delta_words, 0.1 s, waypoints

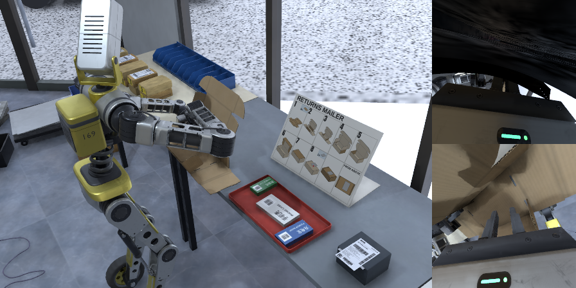R -141 1041 1526, -1 96 27, 10 27 -96, 25. L -164 1102 1721, 47 16 -87, 88 3 48, 7. Base. Camera 1948, -4 57 82, 100 7 0

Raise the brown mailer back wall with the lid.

R right 26 up 5 near 30 tipaway 7 cw 12 tipleft 8 close 11 L left 1 tipaway 0 close 1 B500500500
